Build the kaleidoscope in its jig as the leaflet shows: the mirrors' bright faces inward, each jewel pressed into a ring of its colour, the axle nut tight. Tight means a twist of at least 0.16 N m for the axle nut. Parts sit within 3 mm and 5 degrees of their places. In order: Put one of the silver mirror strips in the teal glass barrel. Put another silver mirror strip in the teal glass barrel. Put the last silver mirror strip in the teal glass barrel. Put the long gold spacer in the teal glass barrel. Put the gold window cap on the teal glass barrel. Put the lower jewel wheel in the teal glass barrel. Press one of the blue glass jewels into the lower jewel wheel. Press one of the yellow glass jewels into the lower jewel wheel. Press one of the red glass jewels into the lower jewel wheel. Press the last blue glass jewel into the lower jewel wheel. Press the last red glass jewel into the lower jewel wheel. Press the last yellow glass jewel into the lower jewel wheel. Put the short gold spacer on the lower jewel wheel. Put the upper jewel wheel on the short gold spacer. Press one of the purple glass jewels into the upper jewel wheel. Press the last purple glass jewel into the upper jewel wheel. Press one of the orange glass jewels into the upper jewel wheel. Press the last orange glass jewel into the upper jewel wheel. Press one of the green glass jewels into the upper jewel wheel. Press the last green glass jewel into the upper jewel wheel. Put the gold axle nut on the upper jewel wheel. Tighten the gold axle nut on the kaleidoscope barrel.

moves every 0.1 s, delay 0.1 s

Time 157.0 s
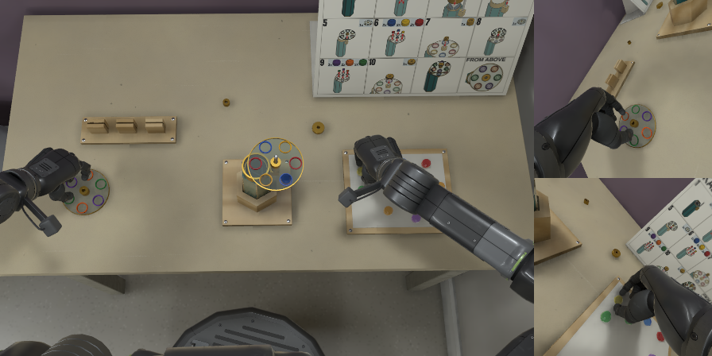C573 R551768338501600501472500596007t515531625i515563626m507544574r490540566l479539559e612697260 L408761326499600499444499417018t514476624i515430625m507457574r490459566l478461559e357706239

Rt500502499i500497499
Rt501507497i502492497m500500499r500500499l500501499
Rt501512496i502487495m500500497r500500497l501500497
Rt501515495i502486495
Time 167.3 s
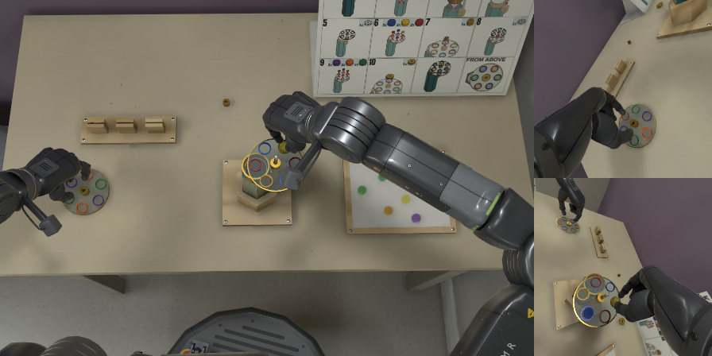C573 R509724335501600501426500567000t515535624i516556626m506543574r490541566l479539560e593676275 L408761326499600499444499417018t515476624i515430625m507457574r490459566l478461559e357703240

Rt500503501i501495500
R501500499t500503500i501496499
R501502499t500504500
R501505499t500505500
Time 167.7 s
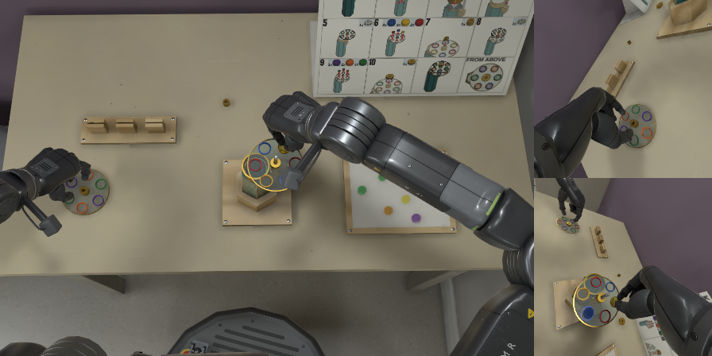C573 R509724335501600501426500567000t515538625i517551625m506543574r490541566l479539560e593676275 L408761326499600499444499417018t515476624i515430625m507457574r490459566l478461559e357703240

R501506499t501506498i501494498
R501506499t502511496i502487496m500500497r500500497l500500498
R501506499i502488496
R501506499t501506498i501492498m500500497l501500497
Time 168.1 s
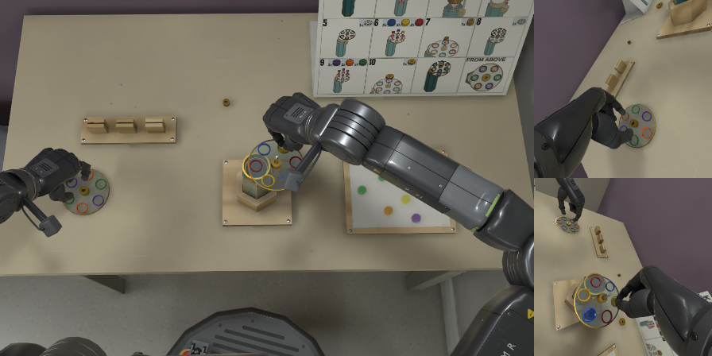C573 R509725335500600501426499568000t515540624i517551625m506544573r490541564l479539559e593677275 L408761325499600499444499417018t514476624i515430625m507457574r490459566l478461559e357703240

Rt501507498m500500497r500501497
R501506498i500497499m500500499r500500499l500501499
R501506498i500496499
Rt502509498
